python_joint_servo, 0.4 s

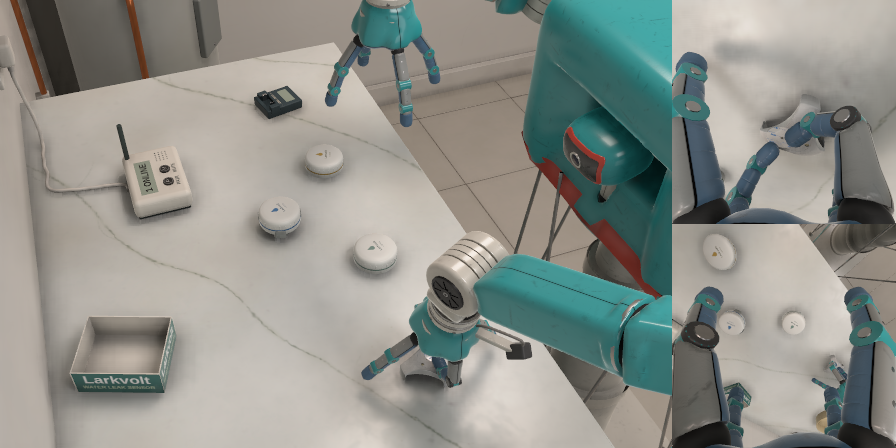R joints 97 43 -49 98 107 -115 -8, 400 -121 253, 0 0 -100, 0 100 0, 126, tips 0 -73 123, 72 0 123, 0 72 123, -72 0 123. L joints 97 56 -97 109 -76 56 156, 432 142 20, 0 -23 -97, 1 97 -23, 13, tips 0 11 105, 83 0 118, 0 -16 110, -88 0 115. Torso joints 429. Camera 741 640 811, -24 -67 -70, -94 34 0
right.servo_j([1.693, 0.751, -0.848, 1.707, 1.874, -2.011, -0.147])
right.gripper.move(0.126)
right.move_thumb(0.000, -0.073, 0.123)
right.move_index(0.072, 0.000, 0.123)
right.move_middle(0.000, 0.072, 0.123)
right.move_ring(-0.072, 0.000, 0.123)
left.servo_j([1.686, 0.980, -1.692, 1.906, -1.319, 0.986, 2.721])
left.gripper.move(0.013)
left.move_thumb(0.000, 0.011, 0.105)
left.move_index(0.083, 0.000, 0.118)
left.move_middle(0.000, -0.016, 0.110)
left.move_ring(-0.088, 0.000, 0.115)
torso.move(0.429)

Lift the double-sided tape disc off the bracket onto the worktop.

right.servo_j([1.694, 0.750, -0.848, 1.704, 1.873, -2.012, -0.149])
left.servo_j([1.713, 0.933, -1.713, 1.880, -1.320, 1.044, 2.751])
left.gripper.move(0.004)
left.move_thumb(0.000, 0.012, 0.108)
left.move_index(0.076, 0.000, 0.121)
left.move_middle(0.000, -0.006, 0.106)
left.move_ring(-0.084, 0.000, 0.119)
